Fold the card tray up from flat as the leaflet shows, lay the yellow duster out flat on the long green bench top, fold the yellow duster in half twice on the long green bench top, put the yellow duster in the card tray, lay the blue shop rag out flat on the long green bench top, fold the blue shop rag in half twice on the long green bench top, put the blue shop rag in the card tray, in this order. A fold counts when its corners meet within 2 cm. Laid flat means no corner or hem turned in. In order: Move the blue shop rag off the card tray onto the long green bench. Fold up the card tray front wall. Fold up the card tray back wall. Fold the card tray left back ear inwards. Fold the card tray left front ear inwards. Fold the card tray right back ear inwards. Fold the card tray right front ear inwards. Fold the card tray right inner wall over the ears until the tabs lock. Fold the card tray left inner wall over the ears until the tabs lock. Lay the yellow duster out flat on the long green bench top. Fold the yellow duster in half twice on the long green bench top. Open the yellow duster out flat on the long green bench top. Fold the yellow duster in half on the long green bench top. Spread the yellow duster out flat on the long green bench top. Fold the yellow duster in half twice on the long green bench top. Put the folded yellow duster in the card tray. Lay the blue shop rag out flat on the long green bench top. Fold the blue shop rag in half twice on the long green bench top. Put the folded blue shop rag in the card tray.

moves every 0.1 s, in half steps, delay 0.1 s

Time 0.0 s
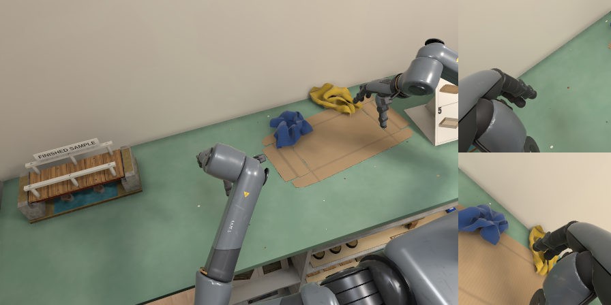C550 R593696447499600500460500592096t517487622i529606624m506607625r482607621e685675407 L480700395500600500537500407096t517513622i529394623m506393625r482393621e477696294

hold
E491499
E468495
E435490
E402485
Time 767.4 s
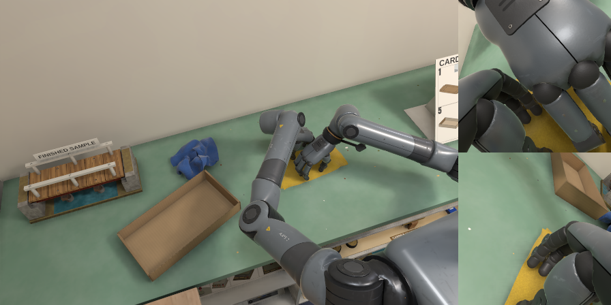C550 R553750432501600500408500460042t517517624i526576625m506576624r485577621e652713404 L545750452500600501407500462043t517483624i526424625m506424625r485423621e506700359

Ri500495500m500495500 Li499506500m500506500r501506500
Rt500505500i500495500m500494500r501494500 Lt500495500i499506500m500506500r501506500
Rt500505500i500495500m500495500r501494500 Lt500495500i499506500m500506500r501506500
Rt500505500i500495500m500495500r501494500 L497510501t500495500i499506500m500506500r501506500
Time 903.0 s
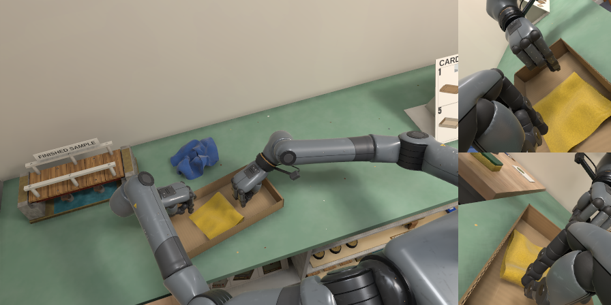C550 R494741400480597488416477451000t515541623i524549624m506545563r486543556e611695406 L453734390517598512419520446000t523456581i524452624m506456575r487460567e477699305

R486488481502500494500
R487490484504500495500
R490492487
R494494489501502498500
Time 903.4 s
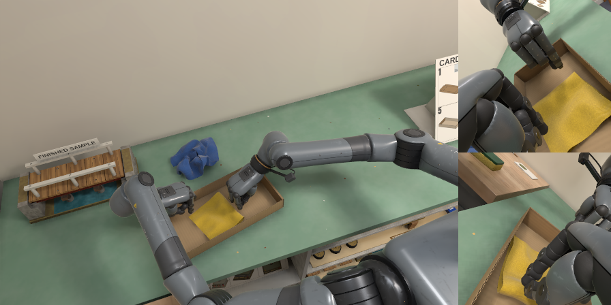C550 R491738396484598490415482451000t515541623i524549624m506545563r486543556e607691405 L453734390517598512419520446000t523456581i524452624m506456575r487460567e477699305

hold
hold
hold
R498512499
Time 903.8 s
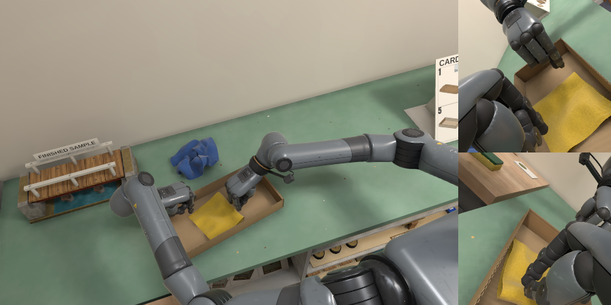C550 R491738395485598491414482452000t515541623i524549624m506545563r486543556e607691405 L453734390516598512419520446000t523456581i524452624m506456575r487460567e477699305

R496524498501498498500
R495528496
R494526498
R497516497
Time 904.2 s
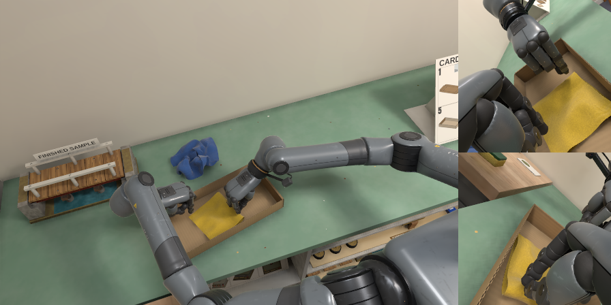C550 R490743395486599491414483451000t515541623i524549624m506545563r486543556e605692403 L453734390516598512419520446000t523456581i524452624m506456575r487460567e477699305

hold
R502500501
Re502494505
hold
